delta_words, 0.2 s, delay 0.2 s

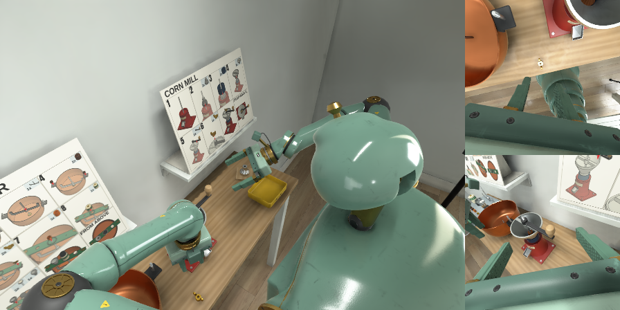R 3 657 652, -87 47 -18, -20 0 98, 110. L -110 745 388, 0 100 1, 88 0 48, 41. Base. Camera 954, 0 66 75, 100 0 0

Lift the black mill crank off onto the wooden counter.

L left 4 up 46 away 22 cw 17 open 3 B500500500
